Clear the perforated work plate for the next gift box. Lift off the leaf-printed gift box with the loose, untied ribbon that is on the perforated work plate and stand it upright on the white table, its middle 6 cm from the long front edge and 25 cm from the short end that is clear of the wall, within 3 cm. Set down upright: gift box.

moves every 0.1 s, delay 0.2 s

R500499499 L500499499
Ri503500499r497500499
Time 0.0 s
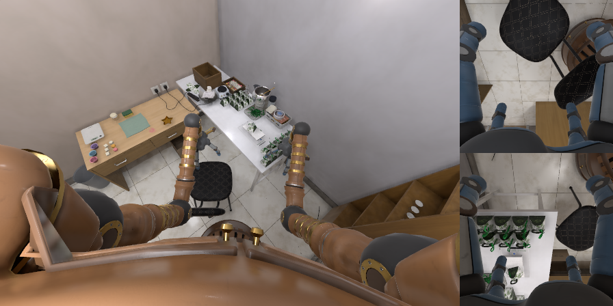C559 R586715377500600500401500511195t500390679i609500679m500609679r391500679e567666277 L453707380500600500599500489195t500610679i610500679m500390679r390500679e446669281

Ri513500494r487500494
Ri523500489r477500489
Ri530500482r470500482
Ri521500487r479500487
Ri513500490r487500490
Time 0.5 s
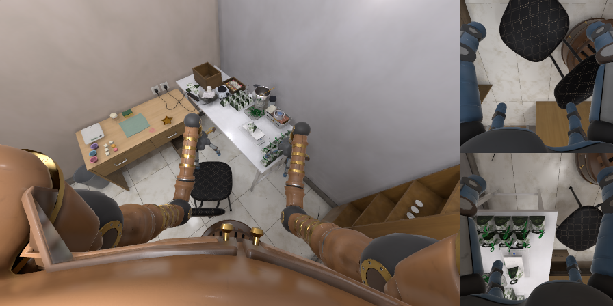C559 R586715377500600500401500511195t500390679i622500674m500609679r378500674e567666277 L453707380500600500599500489195t500610679i610500679m500390679r390500679e446669281

hold
Ri503500497r497500497
hold
R497495505501501500500t500506500m500494500 L499498501
R492488515501502500500t500512500m500489500 L499497505
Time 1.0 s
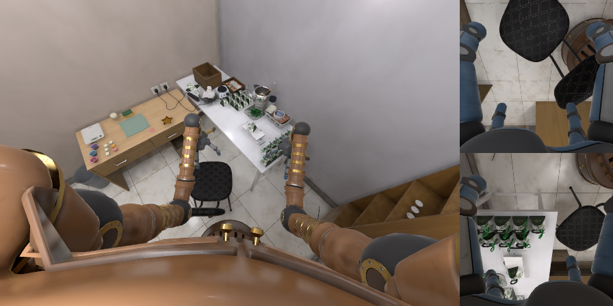C559 R586715377500600500401500511195t500390679i643500660m500609679r357500660e567666277 L453707380500600500599500489195t500610679i610500679m500390679r390500679e446669281

R487480527502503500500t500511500m500489500r497500497 L499496509501499500500
R484474536503505501500t500509500i503500497m500489500 L499495511
R482471539503506501500t500506500m500489500 L499494512
R481470539503505501500t500505500m500489500 L499492514501500499500
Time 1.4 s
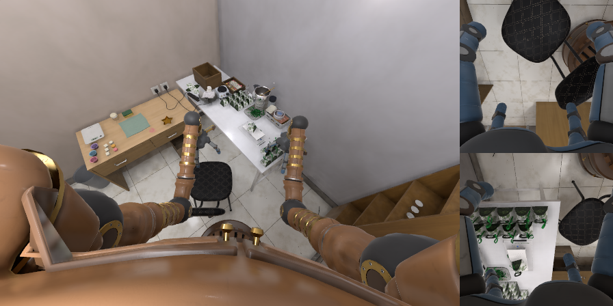C559 R582710384500600502401500514177t500402679i643500660m500599679r357500660e566664283 L453706383500600500599500490195t500610679i610500679m500390679r390500679e446668284

R481469540503505501500t500505500m500489500 L498492514501499499500
R482469540503505501500t500507500m500489500 L498491514501499500500
R481469540504505501500t500508500m500490500 L499490515501499500500
R481469540504506501500t500508500m500496500 L499490516501499500500
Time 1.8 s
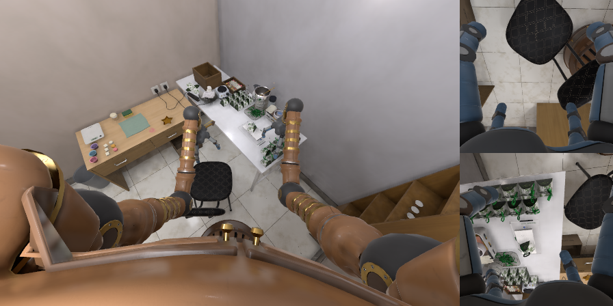C559 R574697402499600506403497522156t500409679i642500661m500585679r358500661e564657298 L453703389501600501600499491195t500610679i610500679m500390679r390500679e446666289

R482469539504506501500t500508500m500496500 L498490516502499500500
R482469539504505501500t500508500 L498490516
R482470540504505501500t500499500i503500497m500493500r497500497 L498489515
R481470540504505500500t500509499i500500499m500478497r500500499 L498488515501499500500
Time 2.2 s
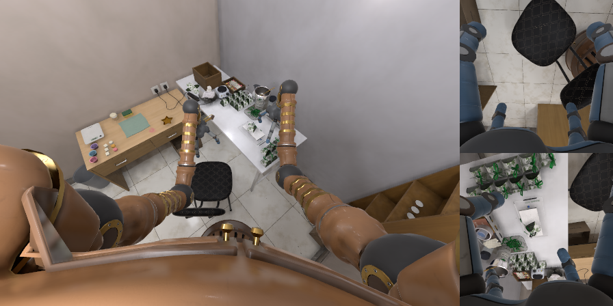C559 R564682423498599511405495532135t500421679i642500661m500576679r358500661e561646313 L452698397501600503600500492195t500610679i610500679m500390679r390500679e447664296

R481469540504505500500t500501500i504500496m500501500r496500497 L498489514
R482469539504505501500m500504500 L498489513502499499500
R482470538504505501500t500498500i503500497m500512501r497500497 L498491512
R482471537504505501500i503500497r496500496 L498491511
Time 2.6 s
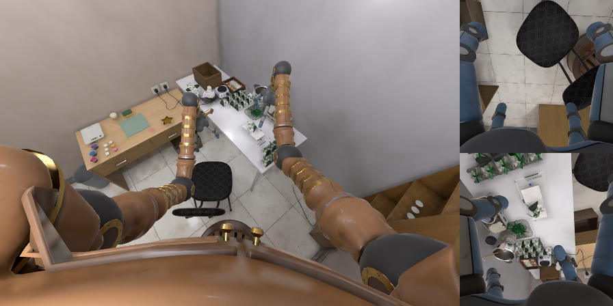C559 R555669441498599515408492539121t500426679i640500663m500567679r359500662e557631328 L450694404501600504600499493195t500610679i610500679m500390679r390500679e447661303

R485474532504505501500i503500497m500503500r495500496 L498491509
R490479524503504501500i503500497r495500496 L499492508501499500500
R494487513r496500496 L500494505
R498494503502500500500r499500499
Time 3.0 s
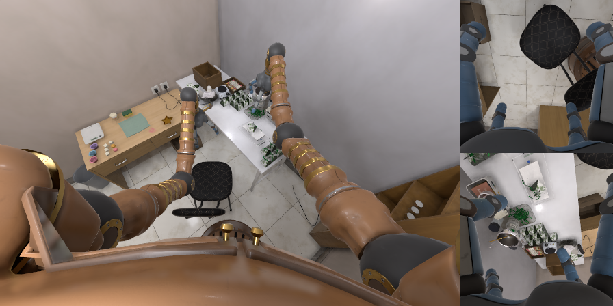C559 R547658457498598519412490546130t500425679i638500664m500574679r356500659e554612340 L449690409502600505600499494195t500610679i610500679m500390679r390500679e447658308

Ri506500495r498500498
R501500498
hold
Ri505500496
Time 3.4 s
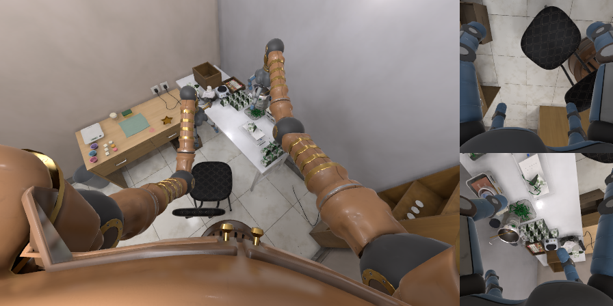C559 R546655460498598520412489546130t500425679i638500665m500574679r356500659e553608342 L449689410502600505600499495195t500610679i610500679m500390679r390500679e447657309

R501499498i505500496
Ri505500496
Ri504500496 L501498498
hold
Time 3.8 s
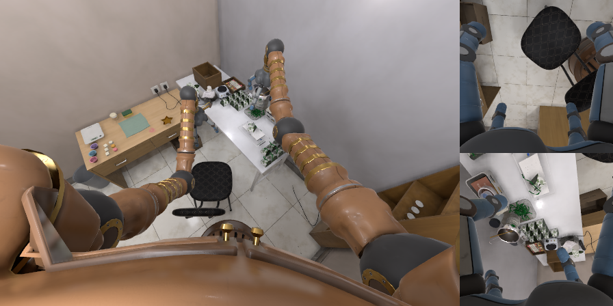C559 R546656460498598521412489546130t500425679i643500661m500574679r356500659e553608342 L449690410502600505600499495195t500610679i610500679m500390679r390500679e447657309

hold
hold
R501500498 L501500499
R501503498e497497503 L501503499e500502503
R500508498e497501503 L500507498e499507503
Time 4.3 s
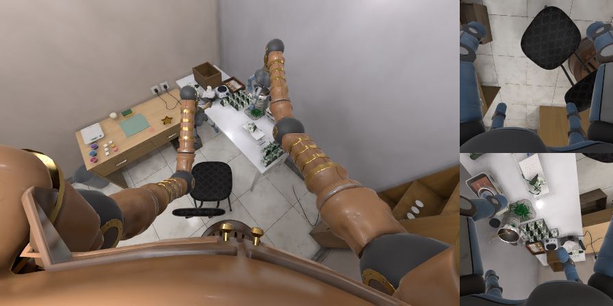C559 R546656460498598521412489546130t500425679i646500658m500574679r356500659e553608342 L449689410502600505600499495195t500610679i610500679m500390679r390500679e447657309

R500511498e500506504 L500511498e500512503
R501514498e502509504 L500515499e500515504
R501518498e501512503 L501519499e500517503
R501522498e501513503 L501522499e501518502
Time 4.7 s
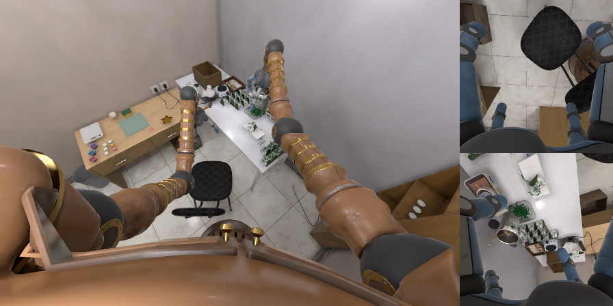C559 R546656460498598521412489546130t500425679i646500657m500574679r356500659e552608342 L449689410502600505600499495195t500610679i610500679m500390679r390500679e447657309

R501524498e502514503 L501523499e501519502
R501522498e502514503 L500522498e500519502
R501519498e501513503 L500519498e500518503
R501518498e501513503 L500518499e500518503
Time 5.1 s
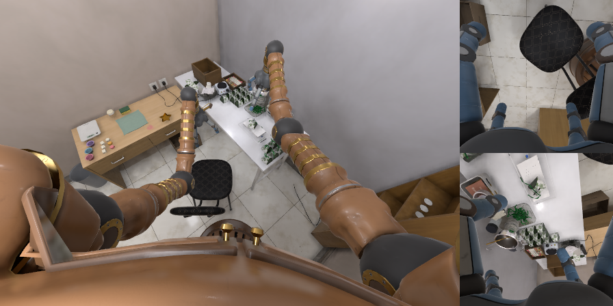C559 R546657460498598521412489546130t500425679i646500657m500574679r356500659e552608342 L449691410502600505600499495195t500610679i610500679m500390679r390500679e447658309

R500518498e501513503 L501518499e500518504
R501519498e501513503 L501519499e500518503
R501518498e501513503 L500518499e501518503
R500519498e501514503 L500519499e501518503
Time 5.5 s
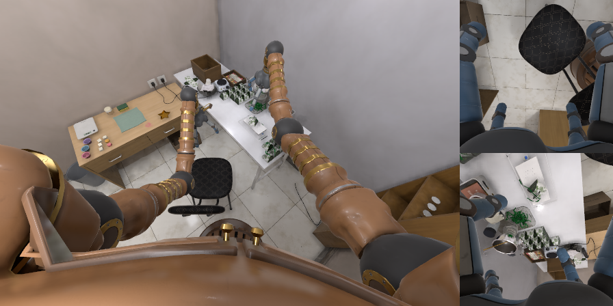C559 R546657460498598521412489546130t500425679i646500657m500574679r356500659e552608342 L449691410502600505600499495195t500610679i610500679m500390679r390500679e447658308

R500518498e501513503 L501518499e500518503
R501517498e501513503 L501518499e500518503
R501519498e501513503 L500519499e500518503
R501519498e501513503 L500519499e501518503
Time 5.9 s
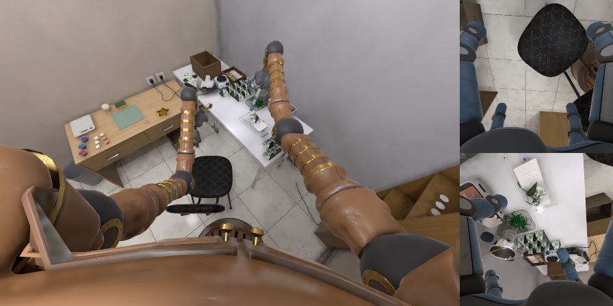C559 R546657460498598521412489546130t500425679i646500657m500574679r356500659e552608342 L449691410502600505600499495195t500610679i610500679m500390679r390500679e447658309

R501518498e501513503 L500518499e501518503
R500517498e501513503 L501517499e500518503
R500519498e501513503 L501518498e500518503
R501518498e501513503 L500518498e500518503
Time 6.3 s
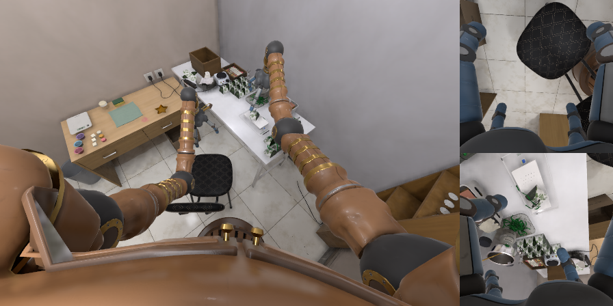C559 R546657460498598521412489546130t500425679i646500657m500574679r356500659e552608342 L449691411502600505600499495195t500610679i610500679m500390679r390500679e447658309

R501519498e501514503 L500519499e500518503
R500518498e501513503 L501518499e501518503
R500518498e501513503 L501518499e501518503
R501518499e501513503 L500518499e500518503
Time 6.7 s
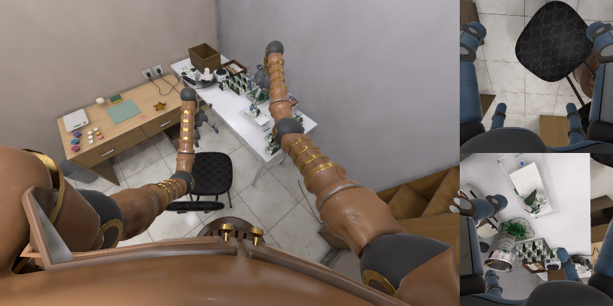C559 R546657460498598521412489546130t500425679i646500657m500574679r356500659e552608342 L449691410502600505600499495195t500610679i610500679m500390679r390500679e447658309

R501518499e501513503 L500518499e500518503
R501518498e501514503 L501518499e500518503
R501518498e501514503 L501519499e500518503
R500519498e501514503 L500519499e500518503
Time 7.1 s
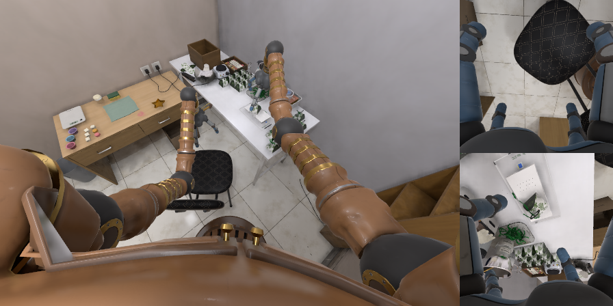C559 R546657460498598521412489546130t500425679i646500657m500574679r356500659e552608342 L449691410502600505600499495195t500610679i610500679m500390679r390500679e447658309

R500518498e501514503 L500518499e501518503
R501518498e501514503 L500518499e501518503
R501517498e501514503 L501516499e500518503
R500514499e500513503 L501513499e500517504
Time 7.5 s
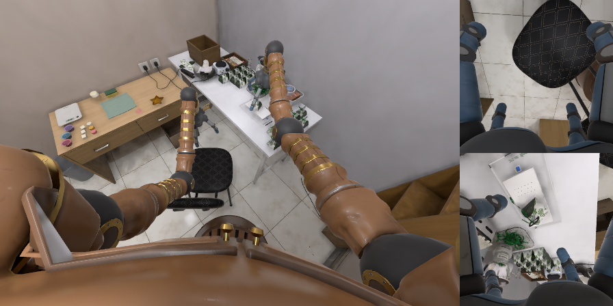C559 R546657460498598521412489546130t500425679i646500657m500574679r356500659e552609342 L449691411502600505600499495195t500610679i610500679m500390679r390500679e447659309

R500509499e500508504 L500509499e500513504
R501504498e501502503 L500505499e500506503
R501501498
hold
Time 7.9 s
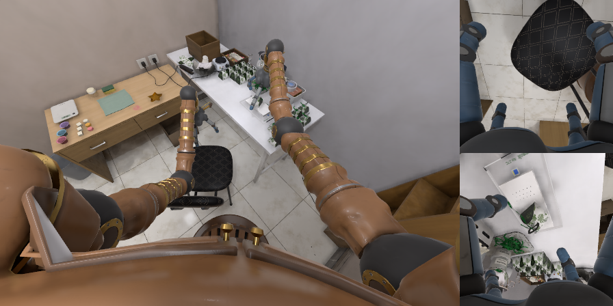C559 R546656460498598521412489546130t500425679i646500657m500574679r356500659e552607343 L449689410502600505600499495195t500610679i610500679m500390679r390500679e447657309

hold
R500500500t500501500r498500498
R499504506502501499500t500506500m500494500
R498510513505501497500t500512500m500488500
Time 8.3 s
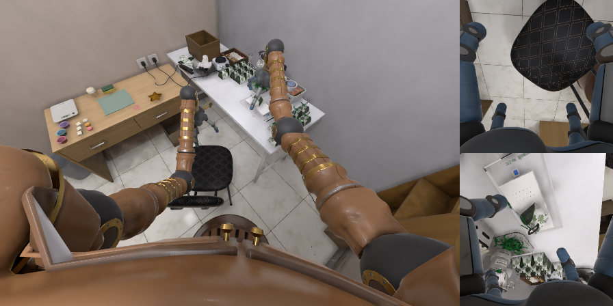C559 R546656460498598521412489546130t500425679i646500657m500574679r356500659e552607343 L449689411502600505600499495195t500610679i610500679m500390679r390500679e447657310

R497519519509501496500t500512500m500488500r498500498
R496526523511501495500t500512500m500488500
R497531519510501495500t500512500m500488500
R499530514509501496500t500512500m500488500
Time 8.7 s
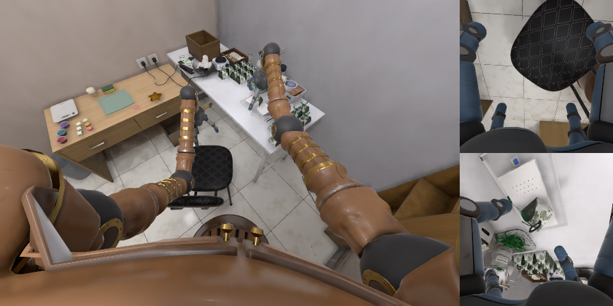C559 R545659465501597525412489547113t500434679i646500657m500567679r356500660e551606343 L449689411502600505600499495195t500610679i610500679m500390679r390500679e447657310

R501527508506500497500t500502499m500497499
R501521504503500499500t500505499i497500503m500492498r499500499
R501515502t500504500i500500501m500495500r497500497
R501511500t500503500i499500501m500496500r497500497
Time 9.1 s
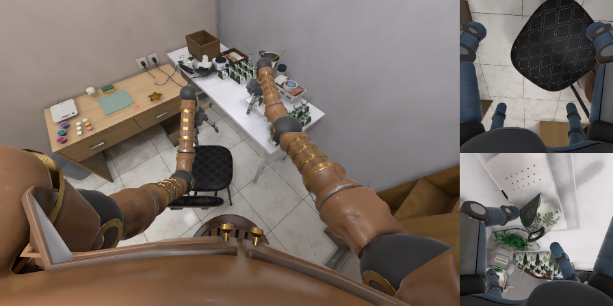C559 R544674474508592538412489546084t500449679i646500657m500552679r357500660e550606343 L449689411502600505600499495195t500610679i610500679m500390679r390500679e447657309

R501506498i501500499m500501501r496500496
Rt500501500m500498500
Rt500505499i500500499m500493498r498500498
Rt500503500i503500497m500497500r496500496
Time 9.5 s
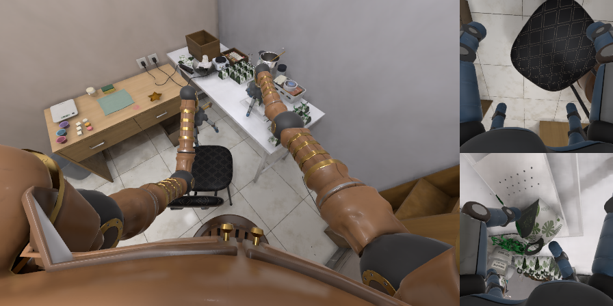C559 R544680476508592538412489546077t500452678i643500660m500548678r358500661e550602345 L449689411502600505600499495195t500610679i610500679m500390679r390500679e447657309

Rt500507501m500494501
Rt500510501m500491501
Rt500511500i504500496m500489500
Rt500512500m500488500
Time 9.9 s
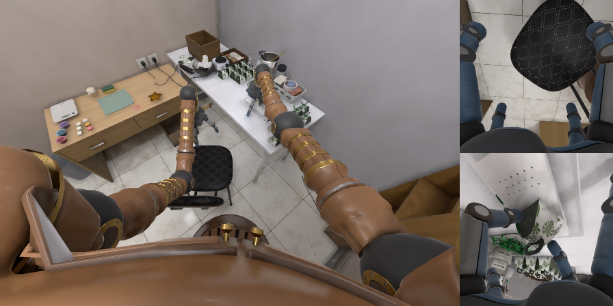C559 R544680476508592539412488546069t500455678i641500662m500544678r359500662e550603345 L449689411502600505600499495195t500610679i610500679m500390679r390500679e447657309

Rt500512500m500488500
Rt500509500
Rt500506498i504500496m500491497r496500496
Rt500511495i501500499m500484493r499500499
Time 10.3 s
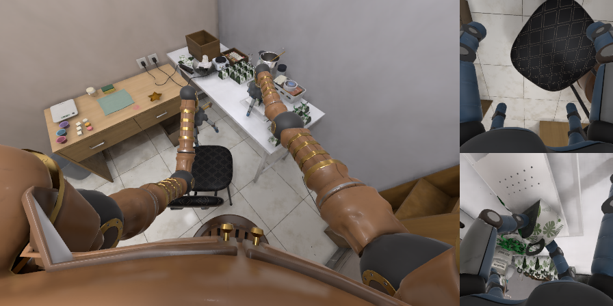C559 R544680476508592539412488546043t500470680i641500662m500533680r359500662e550603345 L449689411502600505600499495195t500610679i610500679m500390679r390500679e447657309

Rt500514493i496500503m500480491r503500503
R501499497i494500505r506500504
R501495497i494500504r506500504
R501491497i496500503r507500505
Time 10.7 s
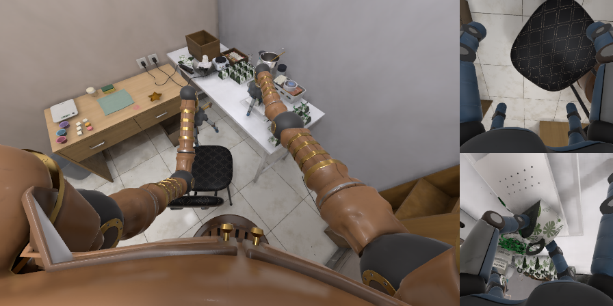C559 R544680476508592539412488546041t500471680i638500665m500532681r362500664e550603345 L449689411502600505600499495195t500610679i610500679m500390679r390500679e447657310

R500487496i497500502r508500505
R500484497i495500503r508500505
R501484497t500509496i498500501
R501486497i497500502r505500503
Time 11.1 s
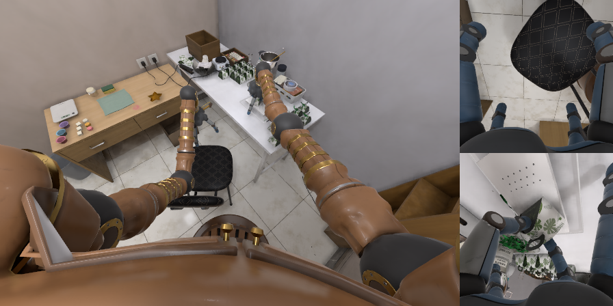C559 R544676476508592539412488546033t500475678i631500670m500528679r370500670e550604344 L449689411502600505600499495195t500610679i610500679m500390679r390500679e447657309

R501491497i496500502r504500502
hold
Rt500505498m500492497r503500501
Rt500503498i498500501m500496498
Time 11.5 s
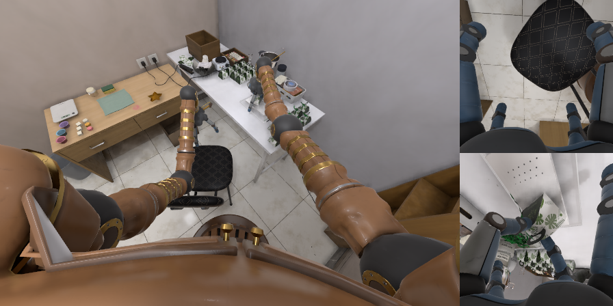C559 R545671475508592539412488546028t500476678i627500672m500525678r377500674e550605344 L449689411502600505600499495195t500610679i610500679m500390679r390500679e447657310

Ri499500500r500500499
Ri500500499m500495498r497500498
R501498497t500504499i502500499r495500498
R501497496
